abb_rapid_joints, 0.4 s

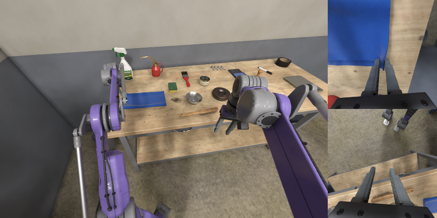R joints -25 9 81 -3 83 2, 420 21 1081, 0 0 -100, -39 92 0, 37. L joints 51 45 92 11 74 -5, 434 714 931, 18 11 -98, -73 68 -6, 13. Torso joints 282. Camera 23 46 1558, 55 40 -74, 59 -81 0
T_ROB_R: MoveAbsJ [-25.0,9.1,81.1,-3.5,82.8,2.3], vmax, fine, tool0;
T_ROB_R: g_MoveTo 36.7;
T_ROB_L: MoveAbsJ [50.9,45.0,92.2,10.7,73.5,-4.6], vmax, fine, tool0;
T_ROB_L: g_MoveTo 12.7;
Set_torso [281.8];

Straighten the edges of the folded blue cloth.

T_ROB_L: MoveAbsJ [50.8,45.2,93.2,10.7,73.5,-4.5], vmax, fine, tool0;
T_ROB_L: g_MoveTo 18.7;
